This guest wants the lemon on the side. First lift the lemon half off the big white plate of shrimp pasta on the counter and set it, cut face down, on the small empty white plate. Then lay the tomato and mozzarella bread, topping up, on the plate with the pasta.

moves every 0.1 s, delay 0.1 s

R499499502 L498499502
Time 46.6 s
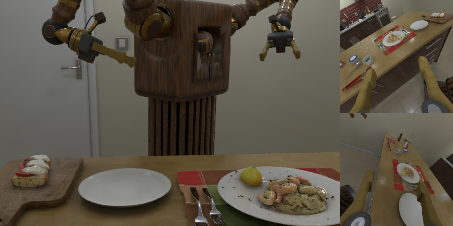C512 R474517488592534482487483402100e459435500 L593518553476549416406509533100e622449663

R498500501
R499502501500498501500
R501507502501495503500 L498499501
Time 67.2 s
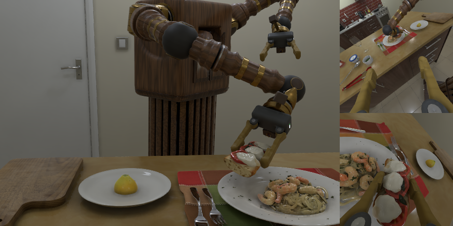C512 R545568437444561444421482559056e504503484 L593518553475549416406509533100e622449662

R501501501
hold
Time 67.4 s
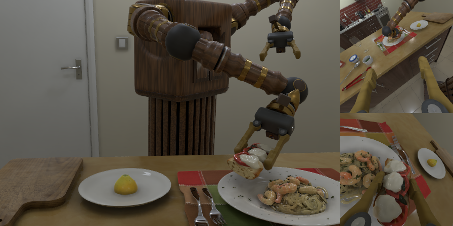C512 R546569437444561444421483559056e505504484 L593518553475549416406509533100e622449662

hold
hold
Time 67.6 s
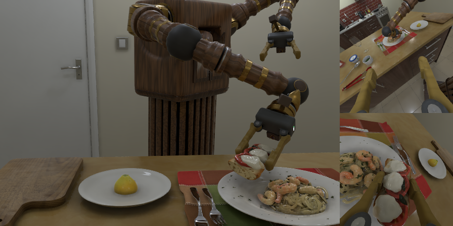C512 R546569437445561444421483559056e505504484 L593518553475549416406509533100e622449662

R498505502
R498511501
R498516501
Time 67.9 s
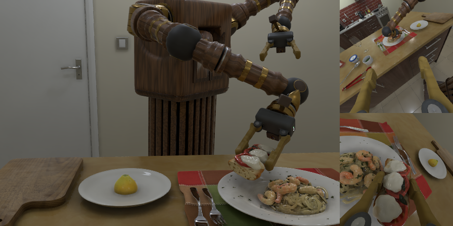C512 R546570437445561444421483559056e506505485 L593518553475549416406509533100e622449662

R498516501
R498513502
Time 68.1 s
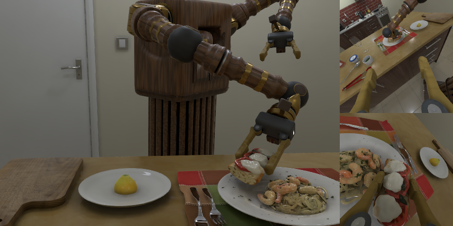C512 R546573437445561444421483559056e507506485 L593518553475549416406509533100e622449662

R497509503
R497506503
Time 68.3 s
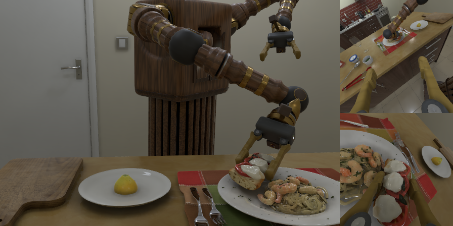C512 R546575436445561444421483559056e507508486 L593518553475549416406509533100e622449662

R497504502
R498503502
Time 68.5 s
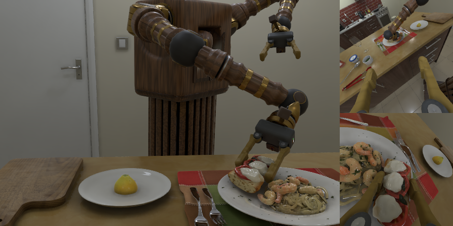C512 R546576437445561444421483559056e507508486 L593518553475549416406509533100e622449662

R498502502
R497501503
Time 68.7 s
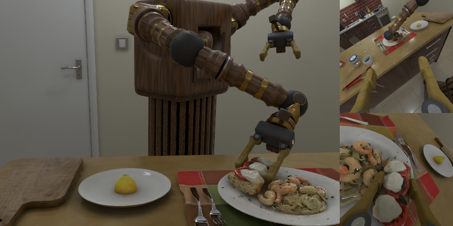C512 R546577436445561443421483559056e508508486 L593518553475549416406509533100e622449662

R497501503
hold
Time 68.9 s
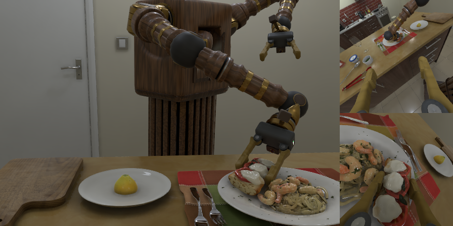C512 R546577437445561443421483559056e508509486 L593518553475549416406509533100e622449662

R497499502
hold
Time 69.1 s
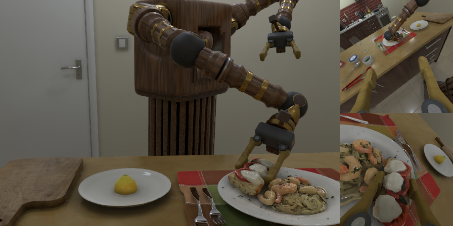C512 R546578437445561443421483559056e508509487 L593518553475549416406509533100e622449662

hold
hold
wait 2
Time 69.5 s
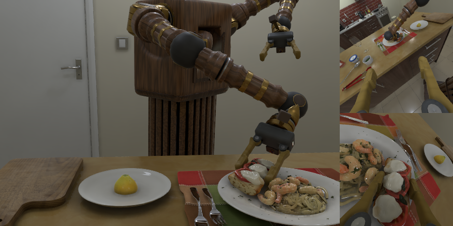C512 R546578436445561443421483559056e508509487 L593518553475549416406509533100e622449662

R496498503
R495499504500500500512
hold
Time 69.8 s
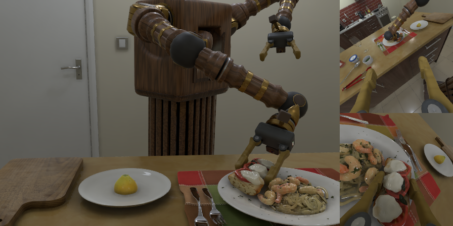C512 R546578437445561443421483559056e507509486 L593518553475549416406509533100e622449662

hold
hold
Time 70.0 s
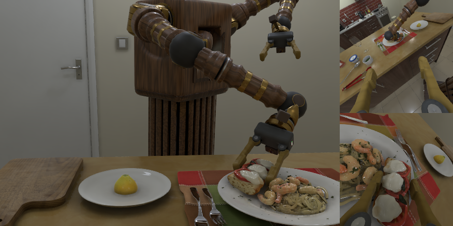C512 R546578437445561443421483559068e507509486 L593518553475549416406509533100e622449662

R498497503
R498492503
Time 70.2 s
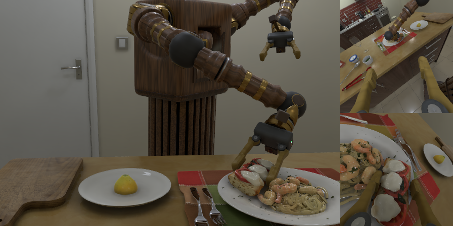C512 R546578437445561443421483559068e507509486 L593518553475549416406509533100e622449662

R500485504
R502474507
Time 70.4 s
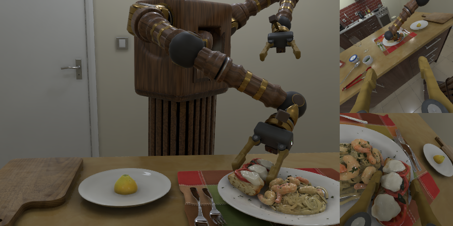C512 R546577437445561443421483559068e507508486 L593518553475549416406509533100e622449662

R505465509500499500505
R507464509499494499500
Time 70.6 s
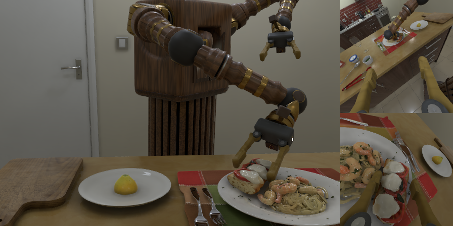C512 R547573438445561443421483558068e506505485 L593518553475549416406509533100e622449662

R508469508498487498508
R508476507497482497500
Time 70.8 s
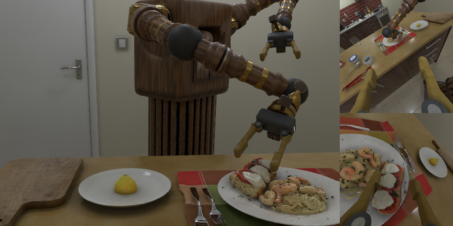C512 R548567439448562441419484556076e504501483 L593518553475549416406509533100e622449663

R507481506497479496503
R507484505497478495500
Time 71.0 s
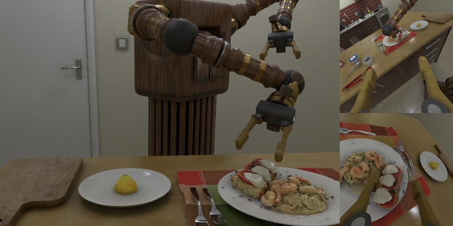C512 R550563440455561435413486547079e500499482 L593518553475549416406509533100e622449663

R507485506497477495504
R508486506497477496500
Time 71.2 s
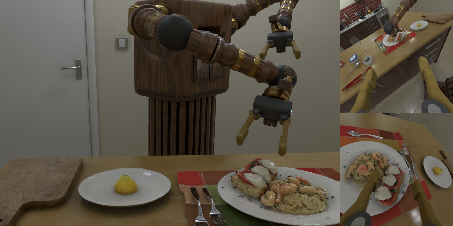C512 R551561441466561429407490536082e496496480 L593518553475549416406509533100e622449663

R508486507497477496503
R509486507497478496500
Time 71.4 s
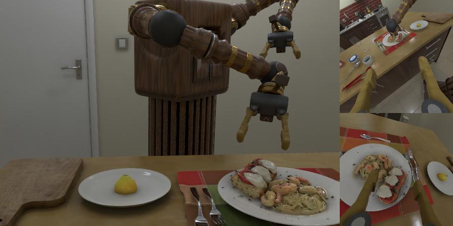C512 R553558441477561424403492523086e492494479 L593518553475549416406509533100e622449663

R509487507497478495500
R508488507497480496500
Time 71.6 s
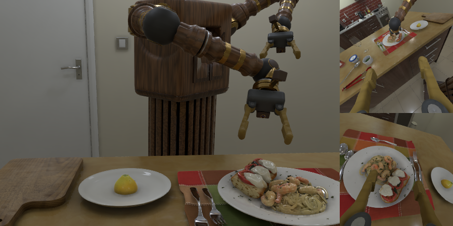C512 R554556442488560421401495511086e488493478 L593518553475549416406509533100e622449663

R507490507497482496504
R505491507498486497500
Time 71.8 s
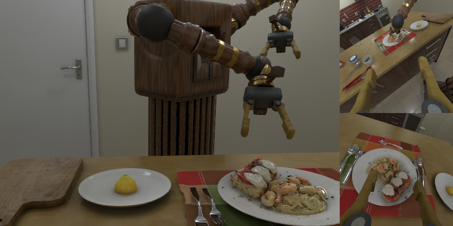C512 R556555443499559419400498500089e484492477 L593518553475549416406509533100e622449663

R504493506499489498500
hold
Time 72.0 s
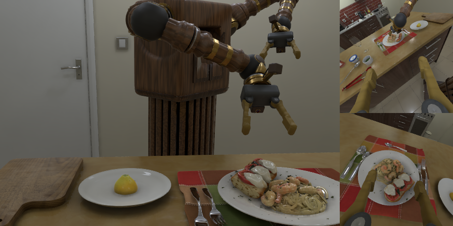C512 R557553444506557418400499492090e482491477 L593518553475549416406509533100e622449663

hold
hold
